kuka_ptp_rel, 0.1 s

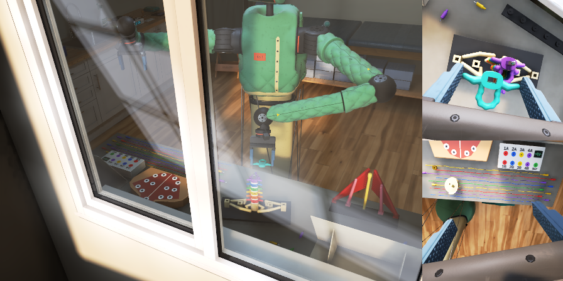R joints -65 79 93 122 101 -116 23, 445 -642 1390, 0 0 -100, 0 -100 0, 110. L joints 85 33 -103 117 54 -77 -87, 710 22 1049, 41 1 -91, 3 -100 0, 82. Torso joints 856. Base. Camera 2169 184 2097, -82 -22 -53, -21 97 -7

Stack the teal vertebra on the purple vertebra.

L: PTP_REL {A1 -0.04, A2 -0.28, A3 0.07, A4 -0.31, A5 0.06, A6 0.00, A7 -0.04}
L: GRIP(72.4)
